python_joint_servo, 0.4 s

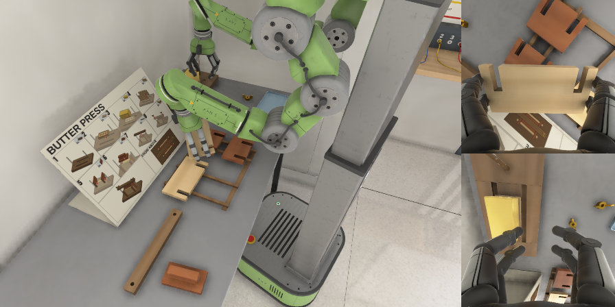R joints -17 4 53 51 129 137 -57, 537 -49 132, 2 3 -100, -92 -38 -3, 46, tips 18 -31 147, 18 31 147, -18 31 146, -18 -31 146. L joints 21 -41 56 95 85 -155 12, 334 215 101, 1 -31 -95, -75 62 -21, 126, tips 18 87 138, 18 -88 138, -18 -88 138, -18 87 138. Torso joints 761. Base. Camera -200 742 819, 41 -54 -74, -79 -61 0
right.servo_j([-0.303, 0.075, 0.927, 0.897, 2.260, 2.391, -0.988])
right.gripper.move(0.046)
right.move_thumb(0.018, -0.031, 0.147)
right.move_index(0.018, 0.031, 0.147)
right.move_middle(-0.018, 0.031, 0.146)
right.move_ring(-0.018, -0.031, 0.146)
left.servo_j([0.359, -0.708, 0.973, 1.666, 1.476, -2.700, 0.202])
left.gripper.move(0.126)
left.move_thumb(0.018, 0.087, 0.138)
left.move_index(0.018, -0.088, 0.138)
left.move_middle(-0.018, -0.088, 0.138)
left.move_ring(-0.018, 0.087, 0.138)
torso.move(0.761)
base.move(0.000, 0.000, 0.000)

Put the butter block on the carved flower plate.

right.servo_j([-0.294, -0.096, 1.098, 0.958, 2.297, 2.476, -1.295])
right.gripper.move(0.028)
right.move_thumb(0.018, -0.021, 0.146)
right.move_index(0.018, 0.018, 0.145)
right.move_middle(-0.018, 0.019, 0.144)
right.move_ring(-0.018, -0.019, 0.144)
left.servo_j([0.320, -0.712, 1.030, 1.547, 1.562, -2.573, 0.357])
left.move_thumb(0.018, 0.068, 0.146)
left.move_index(0.018, -0.061, 0.147)
left.move_middle(-0.018, -0.062, 0.148)
left.move_ring(-0.018, 0.064, 0.147)
